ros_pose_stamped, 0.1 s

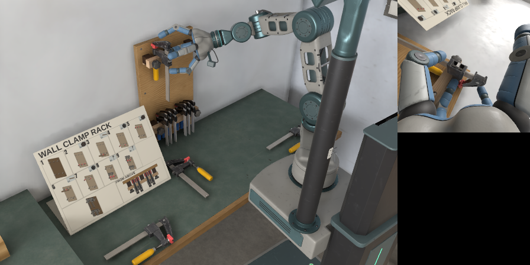R 609 199 454, 44 86 -24, 42 4 91, 106, tips 0 -63 157, 123 0 138, 0 62 157, -32 0 157. Base. Camera -533 855 1119, 65 -45 -61, -57 -82 0
pose: {position: {x: 0.6091, y: 0.1989, z: 0.4539}, orientation: {x: 0.320, y: 0.720, z: 0.614, w: 0.032}}
gripper: {position: 0.1062}
thumb: {thumb_x: 0.0000, thumb_y: -0.0627, thumb_z: 0.1570}
index: {index_x: 0.1226, index_y: 0.0000, index_z: 0.1385}
middle: {middle_x: 0.0000, middle_y: 0.0625, middle_z: 0.1574}
ring: {ring_x: -0.0322, ring_y: 0.0000, ring_z: 0.1575}
base: {forward: 0.0000, left: 0.0000, turn_left: 0.000}

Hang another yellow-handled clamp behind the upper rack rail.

pose: {position: {x: 0.6075, y: 0.1922, z: 0.4568}, orientation: {x: 0.320, y: 0.720, z: 0.614, w: 0.032}}
gripper: {position: 0.1055}
thumb: {thumb_x: 0.0000, thumb_y: -0.0624, thumb_z: 0.1570}
index: {index_x: 0.1230, index_y: 0.0000, index_z: 0.1381}
middle: {middle_x: 0.0000, middle_y: 0.0621, middle_z: 0.1574}
ring: {ring_x: -0.0322, ring_y: 0.0000, ring_z: 0.1581}
base: {forward: -0.0001, left: 0.0000, turn_left: 0.000}
